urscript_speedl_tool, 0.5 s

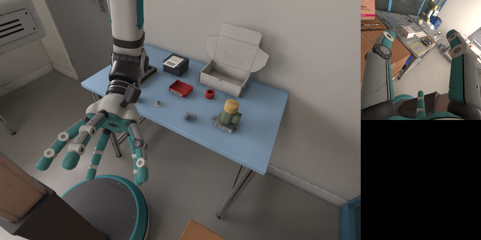R -129 319 160, -10 32 -94, -91 35 21, 158, tips 0 -90 147, 85 -28 147, 53 73 147, -53 73 147, -85 -28 147. Base. Camera 667, 4 74 67, 100 -5 0

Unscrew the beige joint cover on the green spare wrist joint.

speedl(in_tool([-0.001, -0.001, 0.000, 0.00, 0.00, 0.00]), a=5)
rq_move(0)
set_thumb([0.000, 0.000, 0.000])
set_index([0.000, 0.000, 0.000])
set_middle([0.000, 0.000, 0.000])
set_ring([0.000, 0.000, 0.000])
set_little([0.000, 0.000, 0.000])
set_base([0.012, -0.130, 0.003])
